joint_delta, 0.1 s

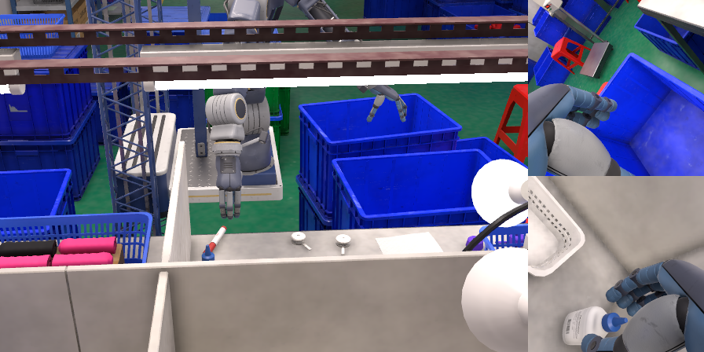R joints 78 13 -23 119 26 21 -30, 159 -593 241, 0 11 -99, -2 -99 -11, 39, tips 13 17 104, 18 67 105, 3 72 105, -10 72 102. L joints -36 14 0 118 -53 27 81, 616 -108 240, 0 0 -100, -100 0 0, 81, tips 13 10 103, 18 -89 104, 3 -89 105, -11 -90 102. Torso joints 455. Camera 158 -1863 980, 5 88 -46, 100 -6 -1

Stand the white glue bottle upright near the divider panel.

R464574438484508417630513t499489501i500505500m500500501r500500500
